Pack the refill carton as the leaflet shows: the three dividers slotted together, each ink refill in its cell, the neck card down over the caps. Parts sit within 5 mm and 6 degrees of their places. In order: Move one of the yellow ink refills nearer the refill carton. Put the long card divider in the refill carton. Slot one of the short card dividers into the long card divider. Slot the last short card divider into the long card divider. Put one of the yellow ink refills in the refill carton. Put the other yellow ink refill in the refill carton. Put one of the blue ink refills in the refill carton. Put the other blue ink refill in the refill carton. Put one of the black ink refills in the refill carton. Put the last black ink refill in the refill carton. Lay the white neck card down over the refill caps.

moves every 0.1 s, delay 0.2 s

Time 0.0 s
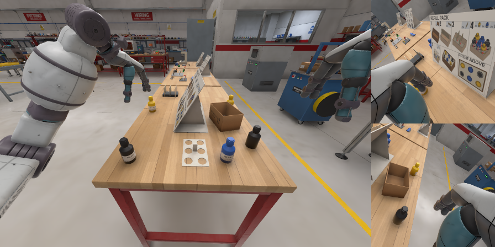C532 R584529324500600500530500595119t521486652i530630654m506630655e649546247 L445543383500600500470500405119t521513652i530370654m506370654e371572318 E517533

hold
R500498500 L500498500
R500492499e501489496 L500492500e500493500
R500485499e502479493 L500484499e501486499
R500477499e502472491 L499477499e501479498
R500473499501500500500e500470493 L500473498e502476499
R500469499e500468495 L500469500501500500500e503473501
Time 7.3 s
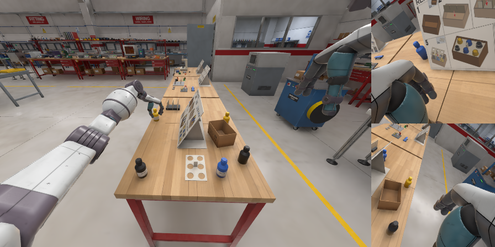C532 R587530334500600500530500595119t521486652i530630654m506630655e651541248 L440612462500600500427500432047t521476653i530408654m506408654e405578338 E517533

L499491501500492500500t500502500i500498500m500498500e492499498
L499487502500489500500
L498484504500487500500t500502500
L498484506500486500500t500502500i500499500m500499500
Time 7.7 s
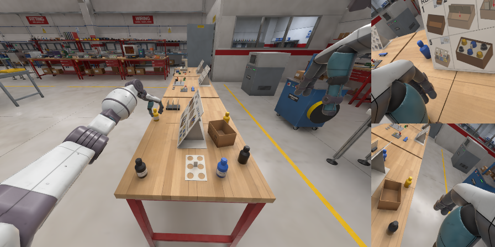C532 R587530334500600500530500595119t521486652i530630654m506630655e651541248 L440609462500600500433500426050t521477653i530406654m506406654e402577337 E517533

L498486508500484500500i500499500m500499500
L497490510501484500500
L496493513501484500500
L495496516500484500500
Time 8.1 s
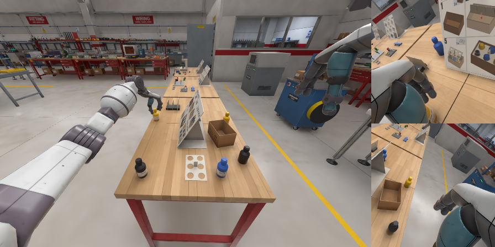C532 R587530334500600500530500595119t521486652i530630654m506630655e651541248 L439603465500600500450500413053t521479653i530405654m506405654e402576337 E517533

L495497519500484500500
L495499519500484501500
L495502519501484501500
L495501519501484501500
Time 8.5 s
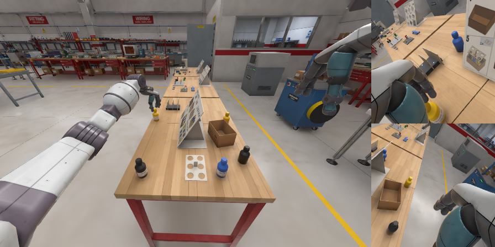C532 R587530334500600500530500595119t521486652i530630654m506630655e651541248 L437601472501600499470500404053t521479653i530405654m506405654e407572340 E517533

L494502519501484501500
L496502518501485501500
L497505516501487501500
L497505513500490501500
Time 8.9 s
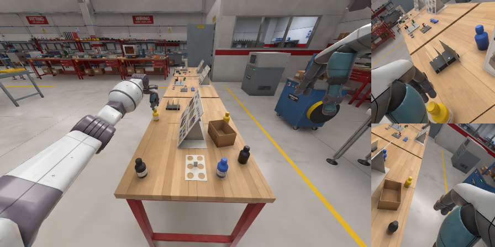C532 R587530334500600500530500595119t521486652i530630654m506630655e651541248 L435602479501600500492500400053t521479653i530405654m506405654e414567343 E517533

L497505510500492501500
L498503506501495501500
L498504503501497501500
hold
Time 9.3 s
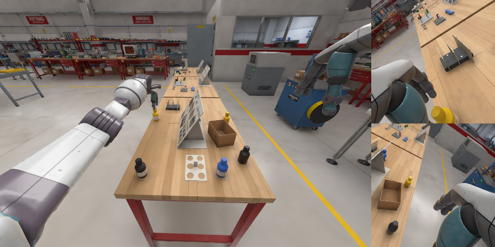C532 R587530334500600500530500595119t521486652i530630654m506630655e651541248 L434604484501600499505499400053t521479653i530405654m506405654e420563345 E517533

L500501501
hold
hold
hold
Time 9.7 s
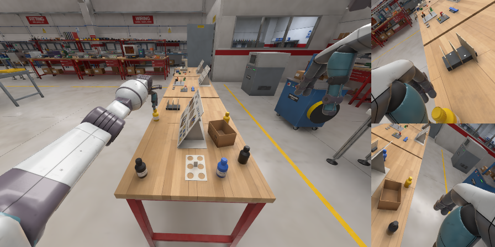C532 R587530334500600500530500595119t521486652i530630654m506630655e651541248 L433605485500600500508500400053t521479653i530405654m506405654e421562346 E517533

L499501500
L499502501
L499505502
L500508502t500498500i500501500m500502500
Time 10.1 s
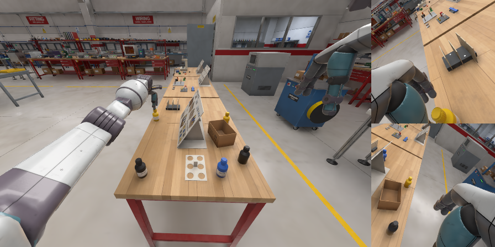C532 R587530334500600500530500595119t521486652i530630654m506630655e651541248 L433605485500600500508500400053t521479653i530405654m506405654e421562346 E517533

L500511502t500497500m500501500
L501512502t501493500i500504500m500502500
L501511501t500498500i500502500m500502500
L500510501t500498500
